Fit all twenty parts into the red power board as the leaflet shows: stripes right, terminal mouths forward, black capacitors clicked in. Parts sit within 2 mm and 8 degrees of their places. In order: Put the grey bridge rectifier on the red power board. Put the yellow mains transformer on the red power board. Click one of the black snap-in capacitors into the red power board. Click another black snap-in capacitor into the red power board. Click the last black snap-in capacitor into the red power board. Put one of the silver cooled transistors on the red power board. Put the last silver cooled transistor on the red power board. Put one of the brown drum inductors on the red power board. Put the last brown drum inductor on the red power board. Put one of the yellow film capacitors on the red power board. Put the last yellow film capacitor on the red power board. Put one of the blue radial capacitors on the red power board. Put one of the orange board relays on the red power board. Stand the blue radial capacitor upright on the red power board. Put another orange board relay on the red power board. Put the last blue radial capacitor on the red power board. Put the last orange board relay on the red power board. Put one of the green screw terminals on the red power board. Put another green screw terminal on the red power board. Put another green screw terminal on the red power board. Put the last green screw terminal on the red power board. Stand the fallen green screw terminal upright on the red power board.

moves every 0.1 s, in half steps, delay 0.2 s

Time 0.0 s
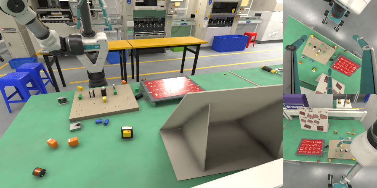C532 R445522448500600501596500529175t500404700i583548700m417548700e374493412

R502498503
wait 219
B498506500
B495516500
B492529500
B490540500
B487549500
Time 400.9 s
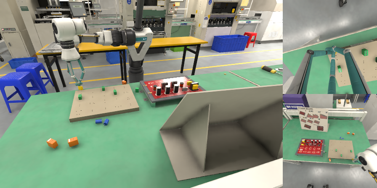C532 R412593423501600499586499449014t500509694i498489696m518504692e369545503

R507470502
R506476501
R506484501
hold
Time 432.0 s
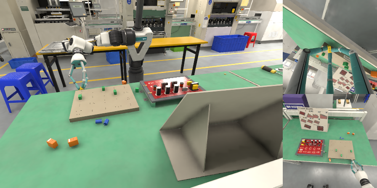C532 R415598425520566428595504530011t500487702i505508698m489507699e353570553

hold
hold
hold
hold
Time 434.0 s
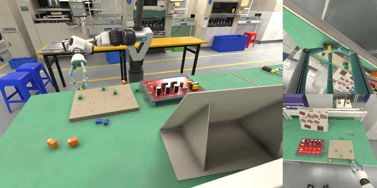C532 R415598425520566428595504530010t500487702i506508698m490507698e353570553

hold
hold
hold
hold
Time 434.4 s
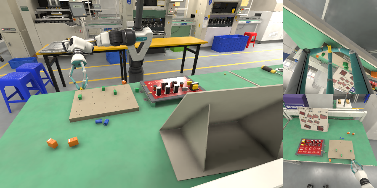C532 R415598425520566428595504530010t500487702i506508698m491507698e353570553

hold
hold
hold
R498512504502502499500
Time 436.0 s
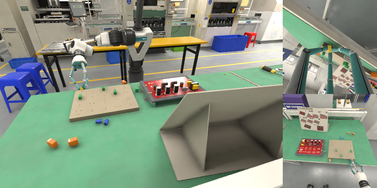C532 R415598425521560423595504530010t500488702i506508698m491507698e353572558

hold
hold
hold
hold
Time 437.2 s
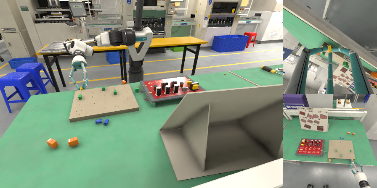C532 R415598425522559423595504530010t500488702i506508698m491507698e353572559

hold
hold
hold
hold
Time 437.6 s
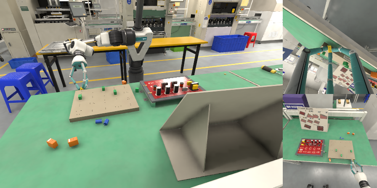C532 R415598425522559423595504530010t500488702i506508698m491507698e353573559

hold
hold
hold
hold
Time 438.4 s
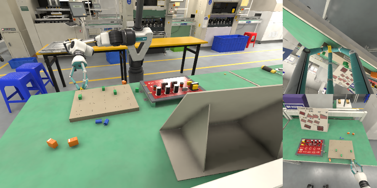C532 R415598425522559423595504530010t500487702i506508698m491507698e353572559

hold
hold
hold
hold
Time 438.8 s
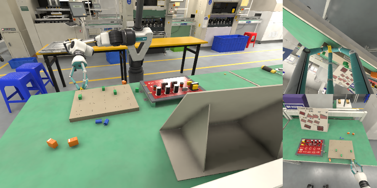C532 R415598425522559423595504530010t500488702i506508698m491507698e353573559

hold
hold
hold
hold
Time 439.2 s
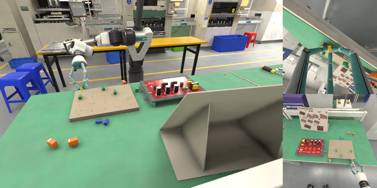C532 R415598425522559423595504530010t500488702i506508698m491507698e353573559

hold
hold
hold
hold
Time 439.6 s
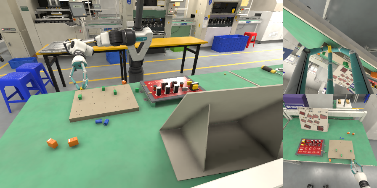C532 R415598425522559423595504530010t500488702i506508698m491507698e353572559

hold
hold
hold
hold
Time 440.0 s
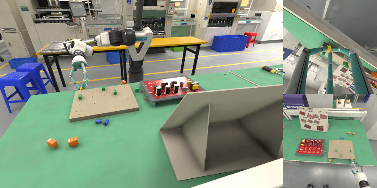C532 R415598425522559423595504530010t500488702i506508698m491507698e353572559

hold
hold
hold
hold
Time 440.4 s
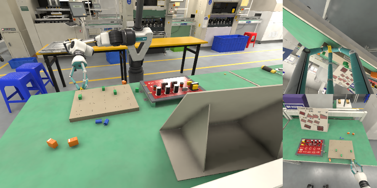C532 R415598425522559423595504530010t500488702i506508698m491507698e353572558

hold
hold
hold
hold
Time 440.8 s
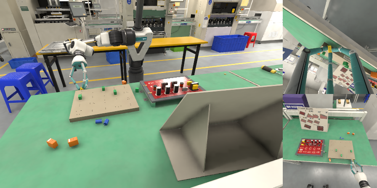C532 R415598425522559423595504530010t500488702i506508698m491507698e353572559

R498510504
R498508504
R497506502
R497504502
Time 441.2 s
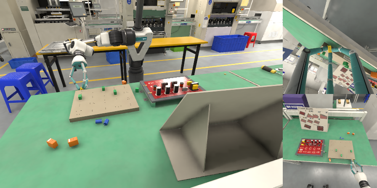C532 R415598425522559423595504530010t500488702i506508698m491507698e353572558

hold
R497502502
R498500504
R498498504
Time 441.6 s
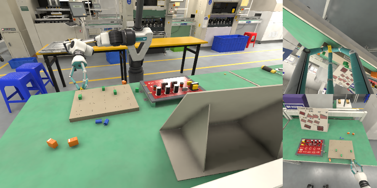C532 R415598425522560423595504530010t500488702i507508699m492507698e353572558

R498496504
R496496505
R496494505
R496492505
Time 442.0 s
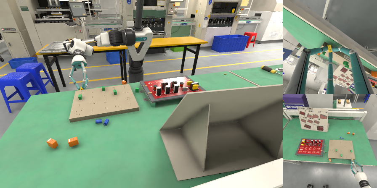C532 R415598425522560423595503530009t500488702i508508699m493507698e353572558

R496492505
R498490507
hold
hold
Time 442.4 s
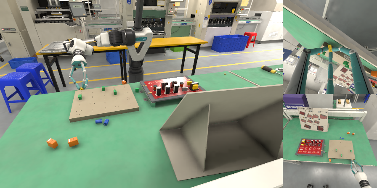C532 R415598424522561424595503530009t500489701i508509699m494507698e353572558

hold
Ri482484490
Ri481484490m514488493
R495494506t500515495
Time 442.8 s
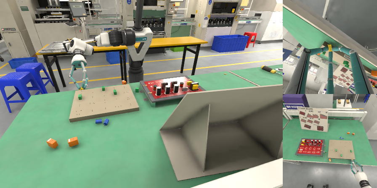C532 R415597425522561424595503530008t500490701i509509700m494507698e353572558

Rm514489493
hold
hold
R498494504507502502500
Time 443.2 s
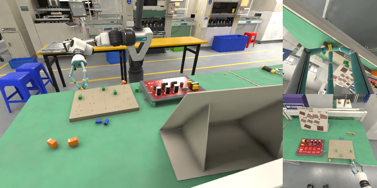C532 R415597425522561424595503530008t500490701i509509700m495506698e353572558

R501490502514502505500
R502488499519502506500e497482452
R502486499521500505500
R500486497524500505500
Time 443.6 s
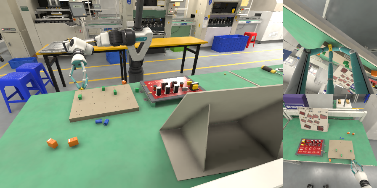C532 R415597425521563425595503530008t500491701i509509700m495507698e353571556

R500486497524500505500
R500486497522500506500
R500484497522500506500
R499484496522500506500
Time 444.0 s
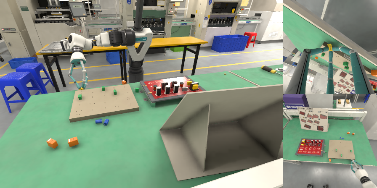C532 R416597424519572433595503530007t500491701i510509700m496506698e353567548

R501484494522500506500
R501484494522500506500
R501484494522502506500
R501482494522502506500
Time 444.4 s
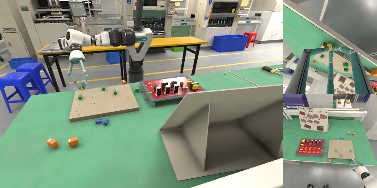C532 R416596424517580443595502531007t500491701i511509700m497506697e354563539

R501482494522500506500
R501482492521500505500
R501482492521500505500
R501482492521500505500
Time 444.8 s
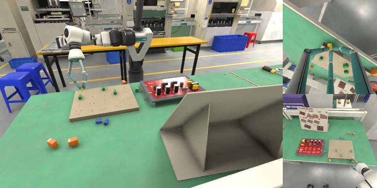C532 R416596423513587453595502530007t500492701i512509701m498506697e356559530

R501482492522500506500
R501482492522500506500
R501482492520500507500
R502484489520502507500
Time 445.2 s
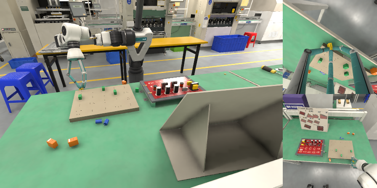C532 R416596423511593465595501531006t500493701i513510701m499505696e358555522

R502488489520502507500
R504494485522500506500
R502492486521500505500
R500498503494500499500
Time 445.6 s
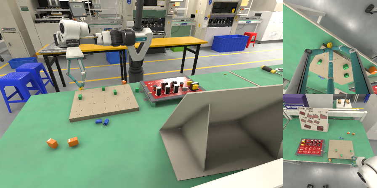C532 R416594423507597476595501531002t500496699i513506700m503503695e362551514

hold
hold
hold
hold
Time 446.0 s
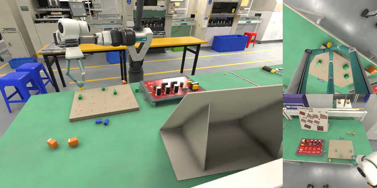C532 R416594423506598480595500531000t500497699i509498697m503504695e363550512

hold
hold
hold
R502500499500500500500
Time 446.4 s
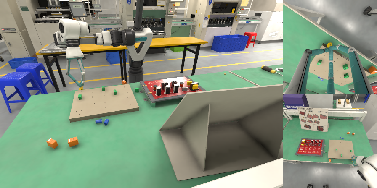C532 R416594423507597478595501531000t500497699i509498697m503504695e362551513

hold
hold
hold
hold
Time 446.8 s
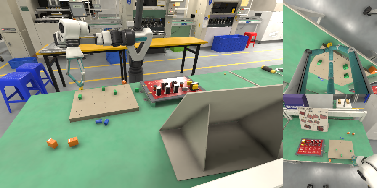C532 R416594423507597478595500531000t500496699i509497697m503504695e363550513

hold
hold
hold
hold
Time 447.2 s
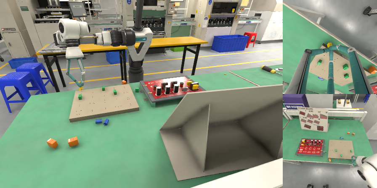C532 R416594423507597478595500531000t500496699i509497697m503504695e363550513

hold
hold
hold
hold
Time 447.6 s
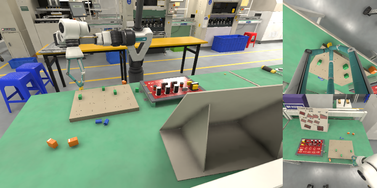C532 R416594423507597478595500531000t500496699i509497697m503504695e363550513

hold
hold
hold
hold
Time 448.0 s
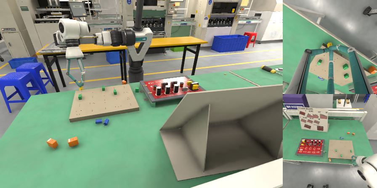C532 R416594423507597478595500531000t500496699i509496696m503504695e363550513

hold
hold
hold
hold
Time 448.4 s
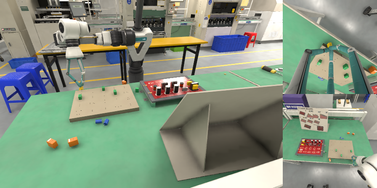C532 R416594423507597478595500531000t500497699i509497696m503504695e363550513

hold
hold
hold
hold
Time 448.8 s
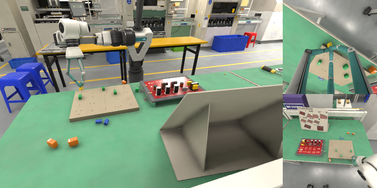C532 R416594423507597478595500531000t500497699i509496696m503504695e363550513

hold
hold
hold
R503498500t500494500i501507503m489501505
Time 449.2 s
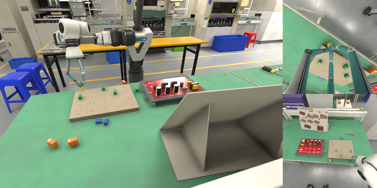C532 R416594423507597478595500531000t500497699i508496696m504504695e363550513

R503494500t500489500i506510504m484504505
R501492502t500484500i511514503m479506504
R501490502t500483500i515517501m482508501
R500490503t500484500i514512500m485508500
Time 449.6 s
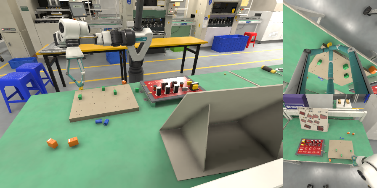C532 R416594423507597478595500531004t500491699i511500699m496505698e363550513

Ri508506500
Ri502500500
hold
hold
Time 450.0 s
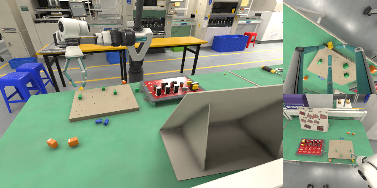C532 R416593423507597478595500531046t500471699i526516700m475514699e363550513

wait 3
R501496502
hold
hold
R500498507493506498500
R501502514485512493500
R499506523476520488500
R498510528467528482500
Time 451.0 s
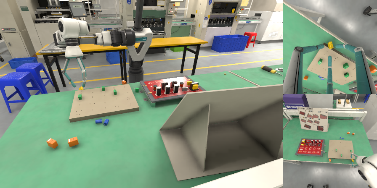C532 R416593423507597477595500530047t500470699i526515700m474515699e362550513

R498514534461532477500
R497514537458534474500
R499512536461530474500
R500512530468524476500
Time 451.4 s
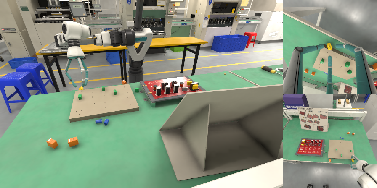C532 R415594425510591461598496517047t500470699i526515700m474515699e357556525

R502508523475518479500e489538580
R500506517481512484500
R501502512487508489500
hold
